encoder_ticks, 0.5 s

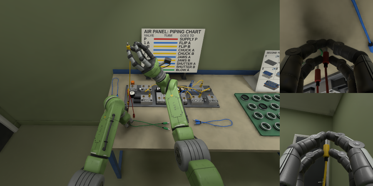R joints -6 16 42 45 160 -83 16, 621 24 477, 11 66 74, 97 -23 6, 0, tips 18 -6 147, 18 6 148, -18 11 147, -18 -12 146. L joints -12 -7 48 67 39 -111 -82, 564 86 33, 28 -11 -95, 63 77 9, 0, tips 18 6 146, 18 -6 146, -18 -12 147, -18 12 147. Torso joints 775. Base. Head 0 46. Camera 115 0 743, 70 0 -72, 0 -100 0
1978,2229,2527,2558,3872,1100,2233,0,18,-6,147,18,6,148,-18,11,147,-18,-12,146,1917,1973,2593,2813,2493,783,1121,0,18,6,146,18,-6,146,-18,-12,147,-18,12,147,775,0,0,2048,2048,2568

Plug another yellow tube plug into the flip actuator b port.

2002,2234,2539,2570,3878,1109,2265,0,18,1,145,18,-6,143,-18,3,144,-18,-5,144,1936,2019,2595,2757,2560,723,1075,0,18,2,144,18,0,143,-18,-2,143,-18,1,143,775,0,0,2048,2048,2569
